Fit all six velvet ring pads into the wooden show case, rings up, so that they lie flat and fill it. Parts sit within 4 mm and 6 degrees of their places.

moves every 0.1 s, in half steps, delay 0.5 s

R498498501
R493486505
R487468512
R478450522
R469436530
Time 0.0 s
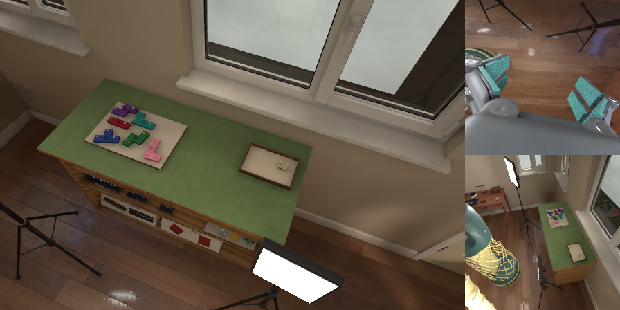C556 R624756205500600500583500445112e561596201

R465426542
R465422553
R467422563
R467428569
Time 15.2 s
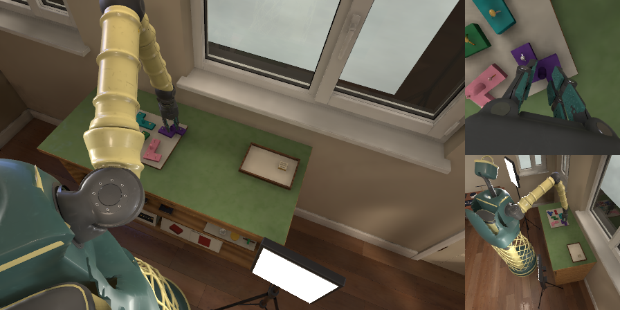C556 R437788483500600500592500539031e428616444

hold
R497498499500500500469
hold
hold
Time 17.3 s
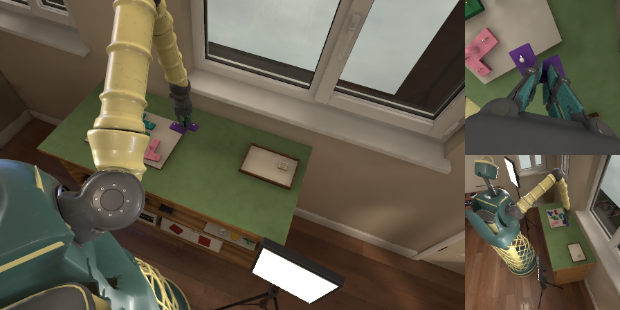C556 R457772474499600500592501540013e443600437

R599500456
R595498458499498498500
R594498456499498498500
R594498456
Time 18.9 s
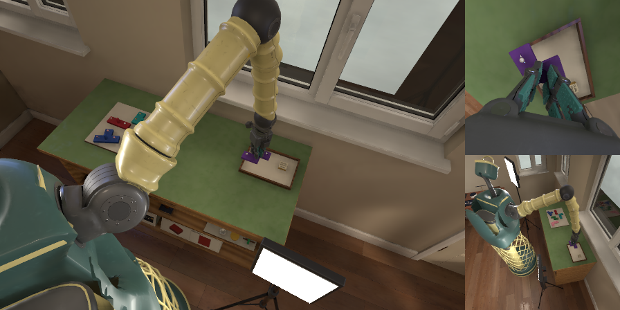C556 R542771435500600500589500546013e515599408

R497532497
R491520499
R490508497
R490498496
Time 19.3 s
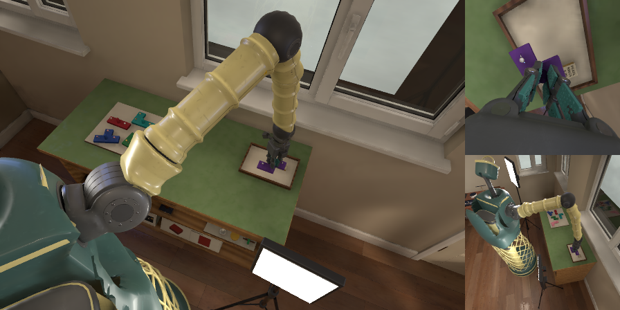C556 R559779427499600500588501547013e527605401

R487494494
hold
hold
hold
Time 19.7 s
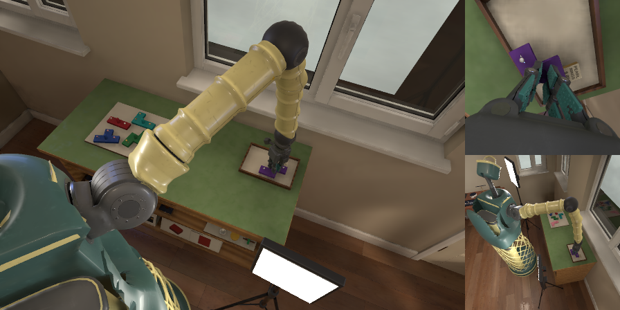C556 R561786427499600499588501547013e529611401

hold
hold
hold
hold
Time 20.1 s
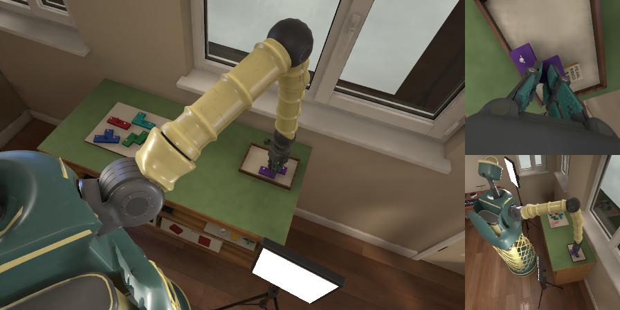C556 R560787427499600500588501547013e528608401

hold
R494502502
R494504502
hold
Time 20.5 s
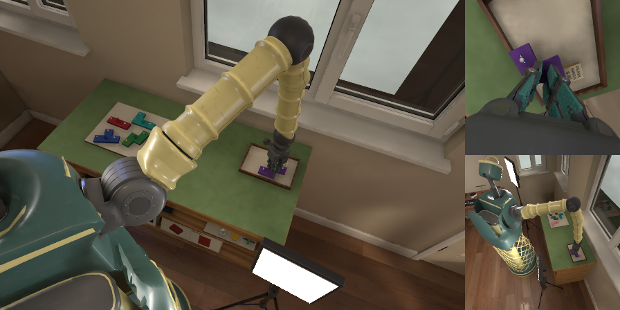C556 R560786427500600500588501547013e527607401

R496502501
hold
hold
R498506501
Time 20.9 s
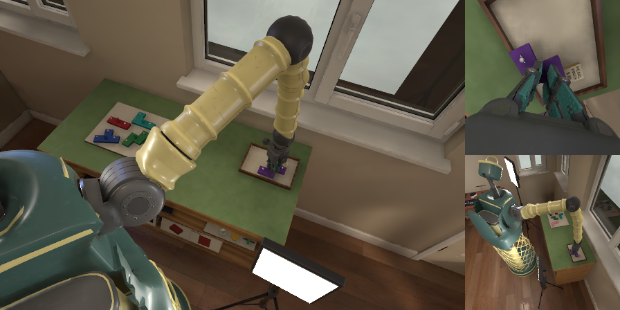C556 R559786427500600500588500547013e527607402

R497510503
R496512501
R496512501
R498512501
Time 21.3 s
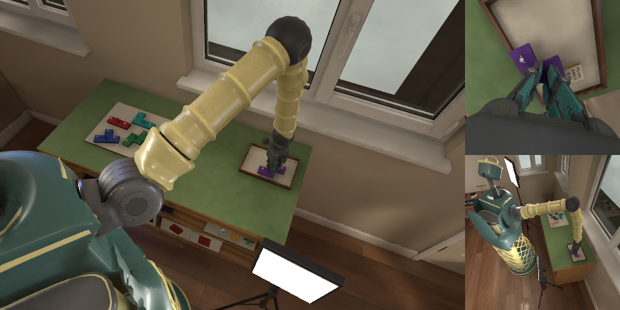C556 R559786427500600500588500547013e527607402

R498512501
R497512499
R499512498
R500510500
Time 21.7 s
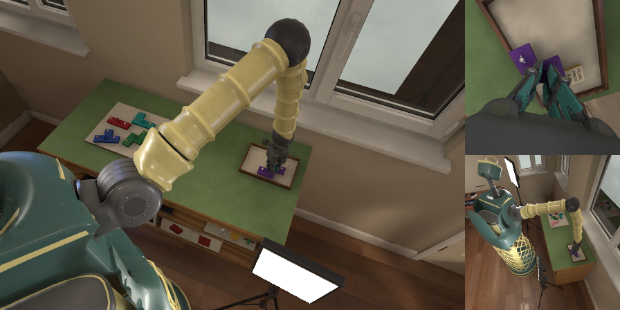C556 R559788427500600500588501547013e528609402

R500510500
R497510499
hold
hold
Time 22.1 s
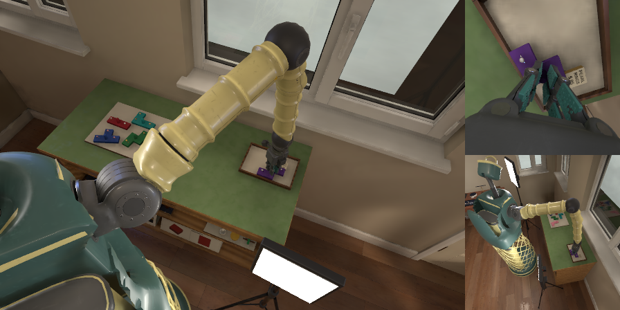C556 R559790427500600500588501547013e529612403

R496502500500498500517
hold
hold
hold
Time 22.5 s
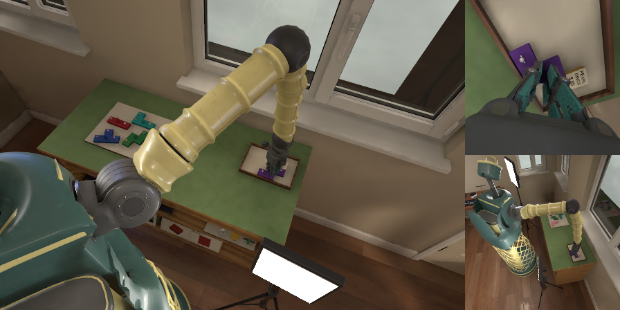C556 R559792427500600500588501547013e530614403

R497494499
R497482499
R492462501
R481444501500498500500
R457438506502492499500
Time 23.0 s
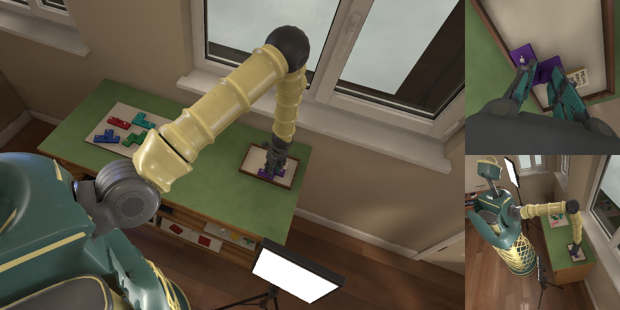C556 R559792427499600500588501548030e530614403

R423450513500486500500
R400468518499482498500
R390488522499482498500
R388500521500482500500
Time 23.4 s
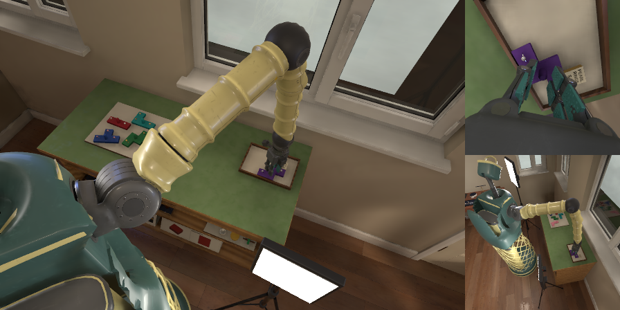C556 R559788427499600500588501548030e529610402

R392502520499482503500
R392502521501482502500
R392506521501482502500
R392506521500482500500
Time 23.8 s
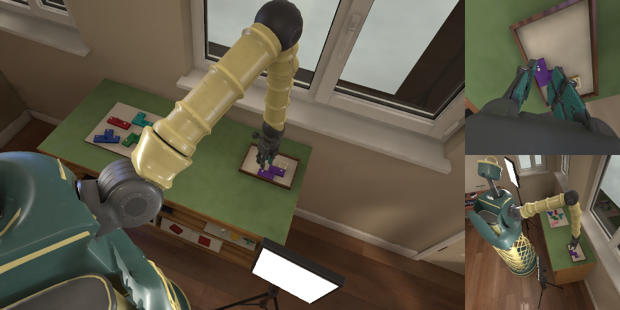C556 R545777430500600500583500555030e518598405

R393504523500482500500
R396502524499482503500
R396502526499482503500
R401502527501482502500
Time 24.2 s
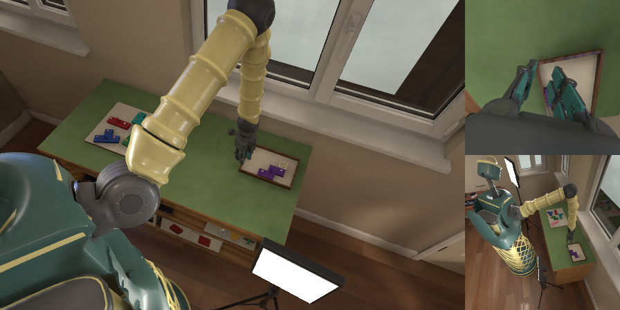C556 R521777434500600500575500566030e504597416

R403504528499482503500
R403506528499482503500
R396504524499482503500
R388496517501482502500
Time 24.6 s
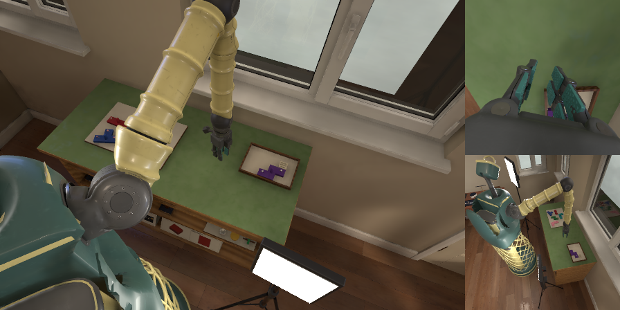C556 R496777438501600500565499576030e487598426

R382492513503482501500
R384494512500482500500
R386496517500482500500
R392502521501484502500
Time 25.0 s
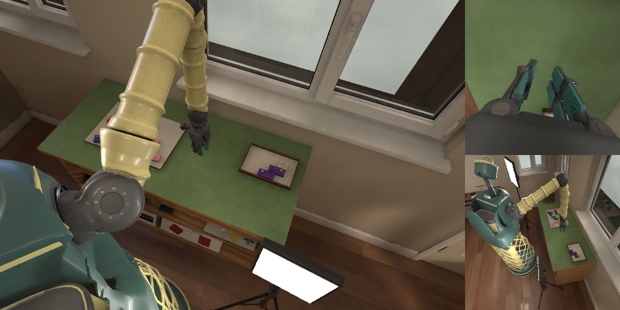C556 R473777444501600500554500584030e468599433

R397506524501484502500
R409510521499484503500
R416510516500486500500
R435514509500490500500
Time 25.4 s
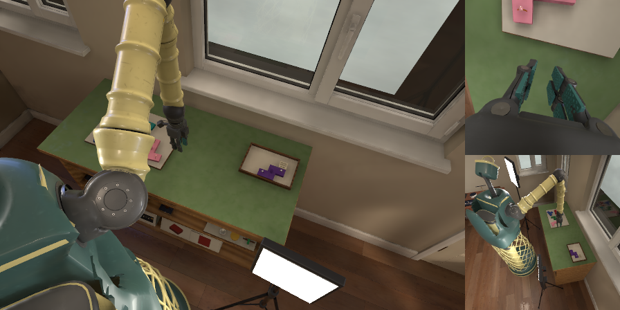C556 R448777447501600500541500591030e446599436

R461518505
R484520502
R496514501
R498506501
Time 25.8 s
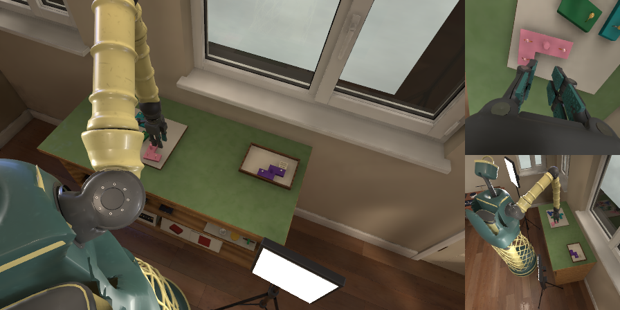C556 R426778452500600500530500596030e427600437

hold
hold
hold
hold
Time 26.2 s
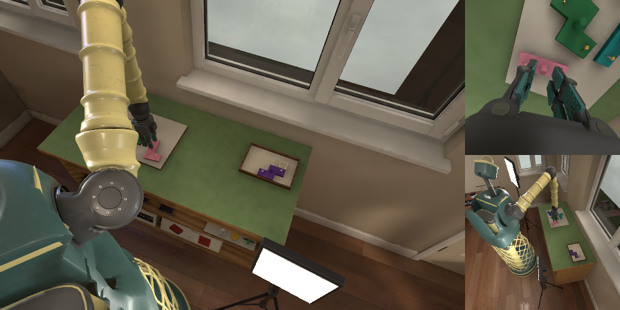C556 R416782454501600499525500597030e418605438

hold
hold
R503496497
hold
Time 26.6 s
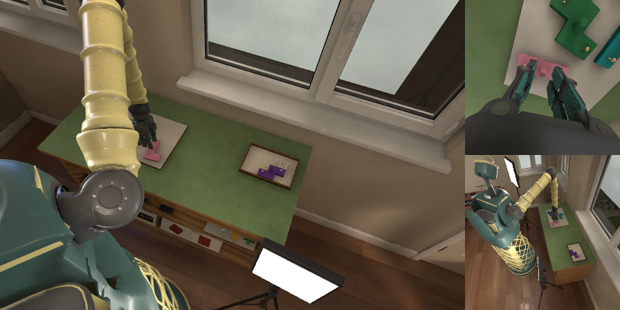C556 R415782454500600500525500597030e418605438

hold
hold
R500510500
R502522499
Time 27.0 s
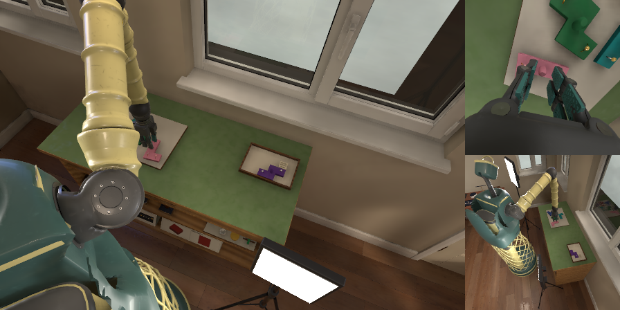C556 R415782454500600500525500597030e418605438

R502530499500498500500
R501530502
R500522500
R499514498
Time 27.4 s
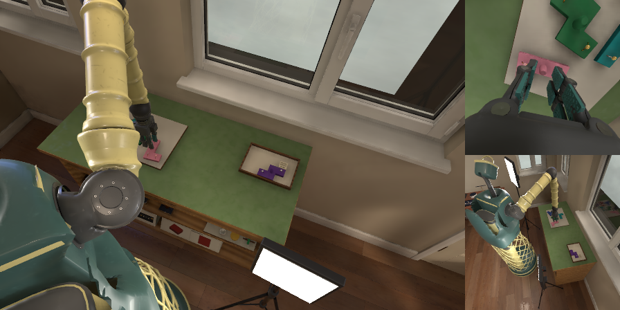C556 R416782454500600500525500597030e419605438

hold
R499502498
hold
hold
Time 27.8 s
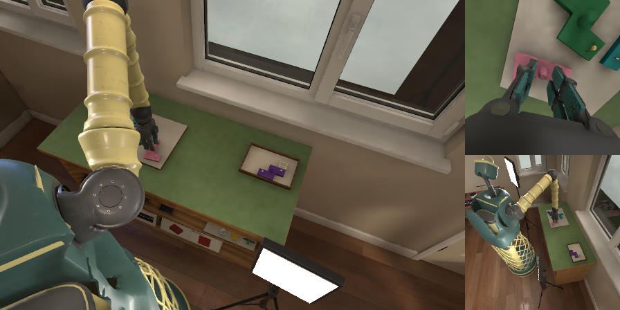C556 R416788454500600500524500597030e419611440

hold
R500498500500500500469
hold
hold
